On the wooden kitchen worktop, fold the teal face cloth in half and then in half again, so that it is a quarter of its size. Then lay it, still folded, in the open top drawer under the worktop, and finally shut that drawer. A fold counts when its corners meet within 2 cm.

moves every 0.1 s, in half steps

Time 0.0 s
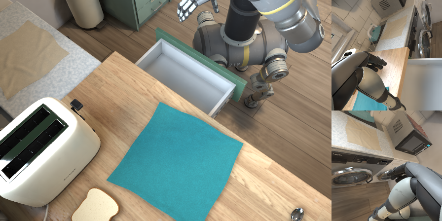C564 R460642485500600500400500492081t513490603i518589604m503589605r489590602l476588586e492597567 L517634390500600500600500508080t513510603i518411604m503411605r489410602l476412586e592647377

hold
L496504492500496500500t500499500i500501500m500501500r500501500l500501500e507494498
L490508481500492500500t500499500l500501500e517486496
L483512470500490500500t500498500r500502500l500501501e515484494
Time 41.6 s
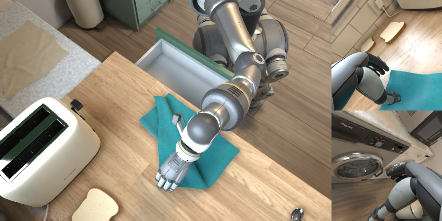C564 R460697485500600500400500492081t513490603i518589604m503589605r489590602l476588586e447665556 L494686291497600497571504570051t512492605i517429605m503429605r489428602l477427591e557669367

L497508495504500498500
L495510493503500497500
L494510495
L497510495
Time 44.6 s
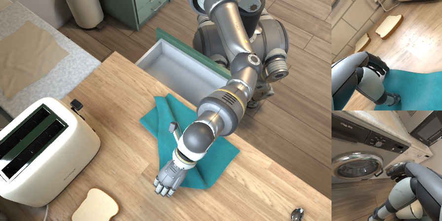C564 R460697485500600500400500492081t513490603i518589604m503589605r489590602l476588586e447665556 L492693289498600499571502570049t512492604i517430605m503430605r489430602l477429592e554669366

Lt504459487i500522496m500511498r500505500l500505500
L503506500t505460483i500523494m500514497r500505500l500505500
L503504503t502478490m500513498r500508500l500508500
L505502504t501492496i500509497m500507499
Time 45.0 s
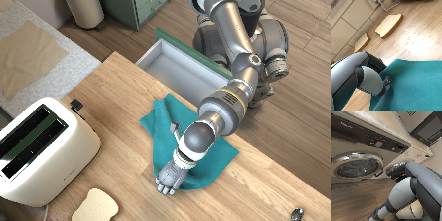C564 R460697485500600500400500492081t513490603i518589604m503589605r489590602l476588586e447665556 L493694289498600498571502570001t515458597i518446603m503444603r489438602l477436592e555669366

L503504503t499504503i500503500m500500501r500502500l500502500
L503504503t498517507i500497502m500495502l500499500
L503504503500500500500t498523507i500494502m500494502r500498500l500498500
L503506503499500502500t498520506i500496502m500498502r500501500l500501500
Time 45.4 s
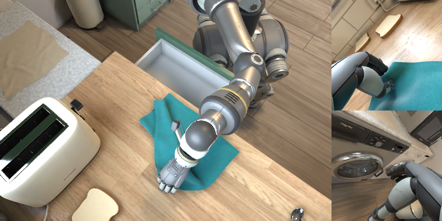C564 R460697485500600500400500492081t513490603i518589604m503589605r489590602l476588586e447665556 L493694290498600498571503570015t513470602i518444604m503442604r489440602l477438591e557669367

L503508503t499515503i500496501m500500501
L505508504t499506502i500501500m500503500r500503500l500503500
Lt500499500m500501499r500505500l500505500
L504510501500500500500t501488497i500508498m500503499r500506500l500506500
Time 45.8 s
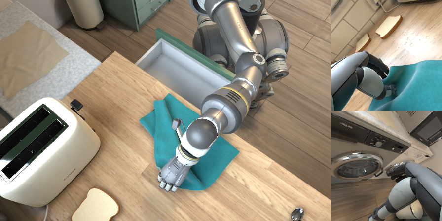C564 R460697485500600500400500492081t513490603i518589604m503589605r489590602l476588586e447665556 L494694291497600497571504570019t512475604i518442605m503443605r489443602l477441592e558670367

L506508502t503477491i499514496m500506498
L504506501499500502500t505467483i499519493m500509497
L502504501t505470481i499518492m500510496r500502500l500502500
L503504503499500502500i500519492m501509497r500502500l500502500
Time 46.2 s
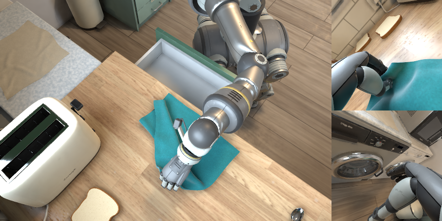C564 R460697485500600500400500492081t513490603i518589604m503589605r489590602l476588586e447665556 L494694291496600497571505570001t513462600i516449603m503448603r489448602l477446592e560670367

L504506501t505472481i501520492r500503500l500503500
L506506502m501508497
L506506502500500500500t507472480i504522491m500509496r500503500l500503500
L504508501t507471480
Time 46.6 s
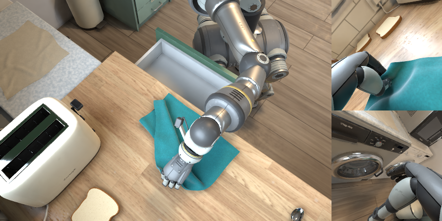C564 R460697485500600500400500492081t513490603i518589604m503589605r489590602l476588586e447665556 L495694292495600496571506570000t512461600i513448604m503448603r489451602l477449592e562671368

L504508501500500500500i503523490m501510496
L503508503
Lt506471479i502524489m501511496r500501500l500501500
hold
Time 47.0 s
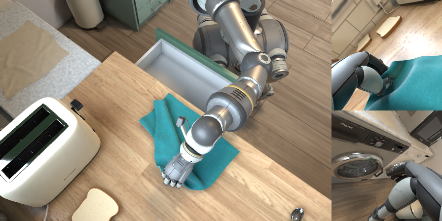C564 R460697485500600500400500492081t513490603i518589604m503589605r489590602l476588586e447665556 L496694292494600495571507570000t515460601i518448605m504449604r489452602l477451592e563671368

L500508500t504471479i498525489r500501500
hold
Ll500501500
Lt504470478m501510496r500501500
hold
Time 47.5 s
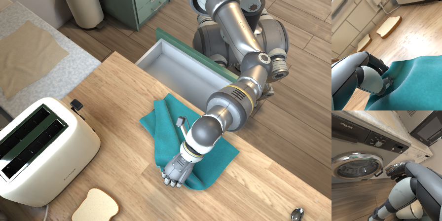C564 R460697485500600500400500492081t513490603i518589604m503589605r489590602l476588586e447665556 L496694292494600495571507570000t515461601i519448605m504451604r489454602l477452592e563671368

hold
Lm500510495
L500500500500500500500
L500494503498502499500t504469478l499501500
L499490507i497525489r500501500
L499484510497504500500
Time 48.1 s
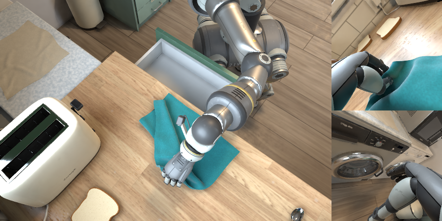C564 R460697485500600500400500492081t513490603i518589604m503589605r489590602l476588586e447665556 L496693293495600495572508569000t515461601i519448605m503451604r489454602l477453592e563671369

L501480511t504469477i497526488m501510495l500501500
L502480510499504502500m501511495r500501500
L503482513497506503500
L505484519496508505500i497527487
